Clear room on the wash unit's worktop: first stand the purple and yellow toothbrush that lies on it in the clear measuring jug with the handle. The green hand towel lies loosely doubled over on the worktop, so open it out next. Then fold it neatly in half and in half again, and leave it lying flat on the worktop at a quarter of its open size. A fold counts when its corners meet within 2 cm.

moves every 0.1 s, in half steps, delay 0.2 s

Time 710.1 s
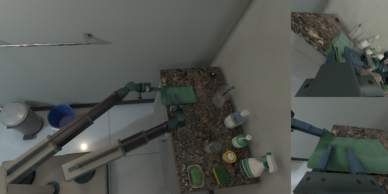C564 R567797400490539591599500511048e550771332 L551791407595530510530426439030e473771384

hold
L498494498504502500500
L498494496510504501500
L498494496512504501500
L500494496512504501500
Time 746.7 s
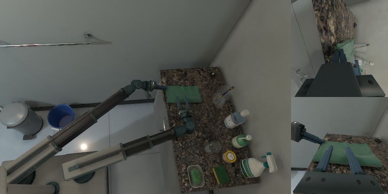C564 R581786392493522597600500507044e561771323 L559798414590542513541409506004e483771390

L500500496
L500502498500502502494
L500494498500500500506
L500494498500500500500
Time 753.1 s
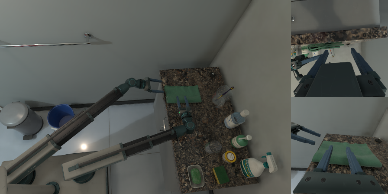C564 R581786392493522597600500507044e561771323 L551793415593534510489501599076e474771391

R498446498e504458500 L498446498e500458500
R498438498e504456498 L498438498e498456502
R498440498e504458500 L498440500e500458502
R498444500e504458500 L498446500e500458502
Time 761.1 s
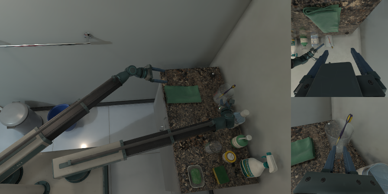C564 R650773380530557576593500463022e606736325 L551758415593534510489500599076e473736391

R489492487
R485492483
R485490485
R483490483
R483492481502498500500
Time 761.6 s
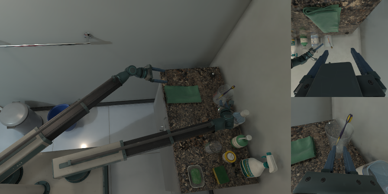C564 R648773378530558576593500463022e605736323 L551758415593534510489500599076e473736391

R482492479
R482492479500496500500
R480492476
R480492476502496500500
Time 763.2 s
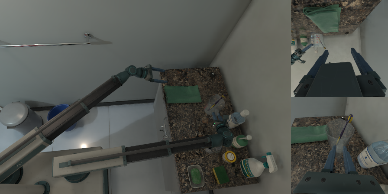C564 R632773356514557581598500483022e597736301 L551758415593534510489500599076e473736391

R485492481502486500500
R485492483500488500500
R485494487500488500500
R487492487500488500500
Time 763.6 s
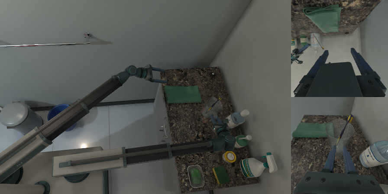C564 R628773351505557582600500494022e599736297 L551758415593534510489500599076e473736391

R491492489502490500500
R491492489502490500500
R491492491500490500500
R493492491500492500500
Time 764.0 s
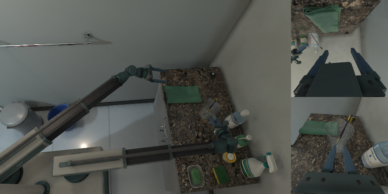C564 R626773349498558582600500502022e601736295 L551758415593534510489500599076e473736391

R494492494502492498500
R494492494502494500500
R496492496502496500500
R496492498
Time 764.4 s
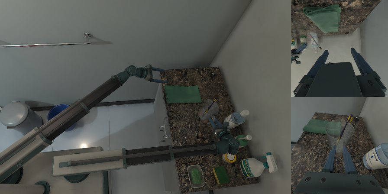C564 R624773348493558581600500509022e603736294 L551758415593534510489500599076e473736391

hold
hold
R498494500
R498502500e502510500 L498504498e504510502
R498516498e502524500 L498518498e504524502
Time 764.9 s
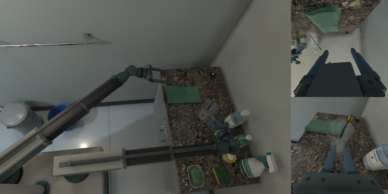C564 R624773347491558581599500511022e604736293 L551758415593534510489500599076e473736391

R498526498e502532500 L498528500e504532502
R498522498e502528500 L498522500e504528502
L498508500
R498494498500500500500 L498496498
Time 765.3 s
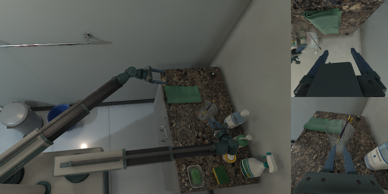C564 R624777347491558581599500511022e604741293 L551762415593534510489500599076e473741391

hold
hold
hold
R498494500500500500524
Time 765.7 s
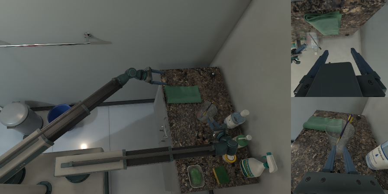C564 R624779347491557581599500511022e604742293 L551764415593534510489500599076e473742391

hold
hold
hold
hold
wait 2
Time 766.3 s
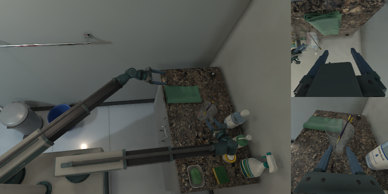C564 R624779347491557581599500511046e604742293 L551764415593534510489500599076e473742391

hold
R499494492 L494496498
R499492484500500500503 L490496497
R501490480502500500500 L488494497
R501490480502500500505 L490494495
R501490480502500500500 L488494495
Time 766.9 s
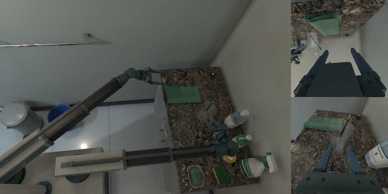C564 R624779345491557582599500511046e604742292 L550764415593534510489500599076e473742391

R500488478504500500503 L486494495500498500500
R500486478504500500500 L484494495
R499484480504500500503 L484496495
R499484484506500500500 L484496495
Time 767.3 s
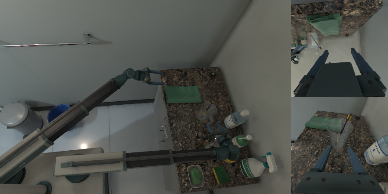C564 R625778341491555583599500511054e605742287 L547764414593534511488500599076e470742390

R497482486506500500505 L484496495500498500500
R487478487508502501500 L484496495
R473474486510502501506 L482496495
R459470485512504501500 L480496495
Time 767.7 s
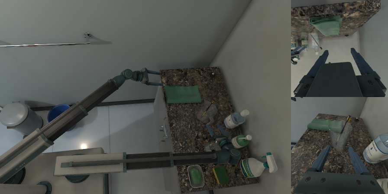C564 R624775337491551585599500511062e605742283 L544764413593534512487500599076e467742388

R451470484512504501504 L480496493500498500500
R445472488512504501500 L482494493
R441474490510506501500 L482494495
R434476493510506501500 L482496495500498500500
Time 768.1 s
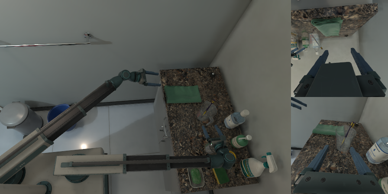C564 R615770334493544590600500508072e596742278 L540764412593534513486500599076e464742387

R434478499508506499504 L482496495
R431482505506508500500 L482496495
R427484507506508500500 L480496495500498500503
R423482510506510500500 L482496495
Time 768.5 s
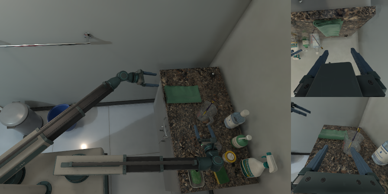C564 R601767334498538593600499503076e579742275 L537764411593534514485500599076e461742385

R421484512506510500500 L482496495
R415486516504510498500 L482496495
R414486518504510498503 L482496495500498500500
R414488522504510500500 L482496495
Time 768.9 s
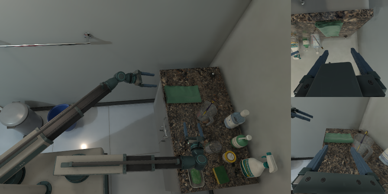C564 R584764337505534594600500495076e559742277 L533764410593534514484500599079e457742383

R416490524502512500504 L484498495
R418492524502512500500 L486498495
R422492524502510500500 L486496495500498500500
R428492525502510500500 L488496495
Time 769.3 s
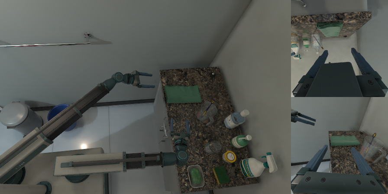C564 R566763342513532594599500486080e535742280 L530764409593534515484501599079e454742382

R432494525502510500500 L488496495
R438494524500508500500 L488496497
R446494520500506500500 L490496497
R469496510500504500500
